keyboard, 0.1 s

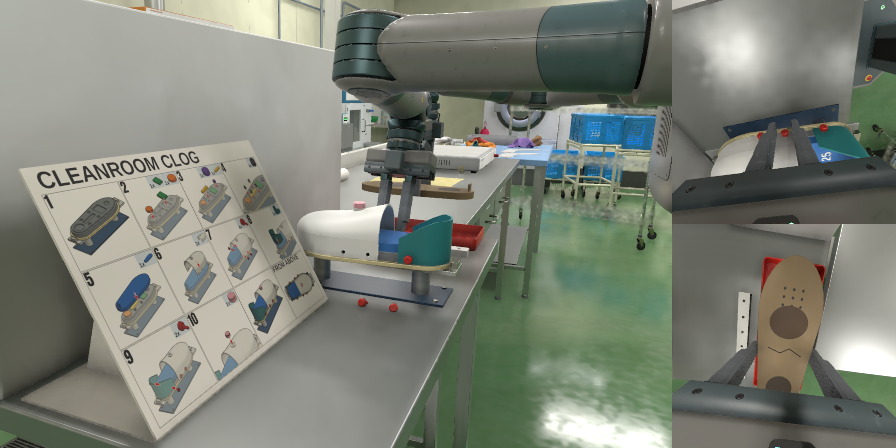R 208 213 1289, 0 100 0, 40 0 92, 93. L 105 259 986, -14 95 -29, 89 0 -45, 28. Base. Camera 339, 0 23 97, 100 -1 0

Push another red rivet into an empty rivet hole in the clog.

R> x10 L> d2 r4 w3
